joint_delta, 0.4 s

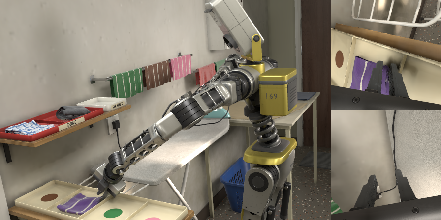R joints 95 41 -116 127 15 -72 14, 501 -120 1035, 86 9 -50, -50 -5 -86, 35. L joints 89 92 -124 77 147 -28 -146, 418 575 910, 64 -17 -75, -76 -5 -65, 13. Torso joints 480. Base. Camera -519 1482 1513, 55 -80 -24, -84 -54 -10

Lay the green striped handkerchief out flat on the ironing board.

L494547543574380506602506 B500500500
